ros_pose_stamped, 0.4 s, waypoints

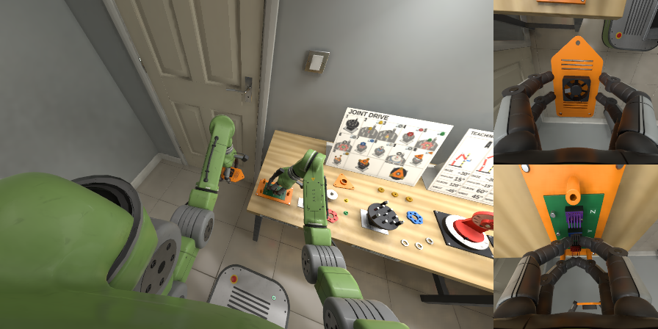R 517 55 42, -2 46 -89, -100 -3 0, 7, tips 19 -11 145, 18 12 146, -18 4 145, -18 -5 145. L 477 253 110, 0 0 -100, -100 -5 0, 67, tips 18 42 146, 18 -40 147, -18 -41 146, -18 42 147. Base. Camera 105 28 710, 58 22 -79, 35 -94 0
right_pose: {position: {x: 0.5169, y: 0.0550, z: 0.0416}, orientation: {x: -0.697, y: 0.677, z: 0.169, w: 0.163}}
right_gripper: {position: 0.0073}
right_thumb: {thumb_x: 0.0187, thumb_y: -0.0115, thumb_z: 0.1455}
right_index: {index_x: 0.0184, index_y: 0.0118, index_z: 0.1462}
right_middle: {middle_x: -0.0184, middle_y: 0.0044, middle_z: 0.1448}
right_ring: {ring_x: -0.0184, ring_y: -0.0047, ring_z: 0.1450}
left_pose: {position: {x: 0.4766, y: 0.2530, z: 0.1098}, orientation: {x: 0.723, y: -0.690, z: 0.001, w: 0.001}}
left_gripper: {position: 0.0665}
left_thumb: {thumb_x: 0.0184, thumb_y: 0.0421, thumb_z: 0.1465}
left_index: {index_x: 0.0184, index_y: -0.0404, index_z: 0.1466}
left_middle: {middle_x: -0.0184, middle_y: -0.0407, middle_z: 0.1464}
left_ring: {ring_x: -0.0184, ring_y: 0.0417, ring_z: 0.1466}
base: {forward: 0.0000, left: 0.0000, turn_left: 0.000}

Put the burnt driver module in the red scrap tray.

right_pose: {position: {x: 0.5177, y: 0.0536, z: 0.0472}, orientation: {x: -0.698, y: 0.679, z: 0.164, w: 0.159}}
right_gripper: {position: 0.0000}
right_thumb: {thumb_x: 0.0186, thumb_y: 0.0174, thumb_z: 0.1285}
right_index: {index_x: 0.0184, index_y: -0.0302, index_z: 0.1165}
right_middle: {middle_x: -0.0184, middle_y: -0.0330, middle_z: 0.1155}
right_ring: {ring_x: -0.0184, ring_y: 0.0338, ring_z: 0.1156}
left_pose: {position: {x: 0.4763, y: 0.2528, z: 0.1113}, orientation: {x: 0.720, y: -0.693, z: -0.001, w: 0.000}}
left_gripper: {position: 0.0516}
left_thumb: {thumb_x: 0.0184, thumb_y: 0.0283, thumb_z: 0.1447}
left_index: {index_x: 0.0184, index_y: -0.0198, index_z: 0.1429}
left_middle: {middle_x: -0.0184, middle_y: -0.0197, middle_z: 0.1434}
left_ring: {ring_x: -0.0184, ring_y: 0.0199, ring_z: 0.1428}
base: {forward: -0.0003, left: 0.0003, turn_left: 0.000}
